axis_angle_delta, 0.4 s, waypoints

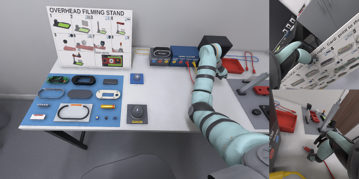R 472 -596 831, 24 -29 -93, -77 -64 0, 12, tips 14 23 90, 15 57 91, 6 37 62. L -127 631 767, 0 -1 -100, 0 -100 1, 0, tips 12 -38 104, 17 -47 104, 5 -48 105. Base. Head -14 46. Camera 154 -19 1319, 55 -17 -82, -24 -97 4

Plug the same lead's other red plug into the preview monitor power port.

right position: -0.1 -0.1 0.0; index: 0.1 0.0 0.0; middle: 0.0 0.0 0.0
left position: 0.0 0.0 0.1; rotation: 1.00 0.05 -0.02 0.1; thumb: 0.3 -2.6 -1.4; index: -0.1 1.7 -0.8; middle: -0.1 1.1 -0.6
base: 0.0 0.0 0.0
